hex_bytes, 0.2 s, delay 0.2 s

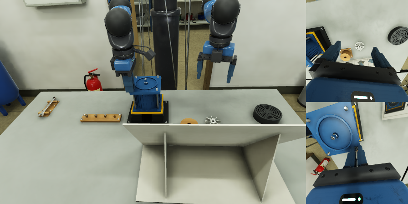R -105 361 537, 0 100 0, -11 0 -99, 10. L 202 356 573, 0 100 0, 92 0 -38, 94. Camera 525, -4 63 78, 100 6 0

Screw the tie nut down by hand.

8037F48007FD801A4DE6E800800800800800800000
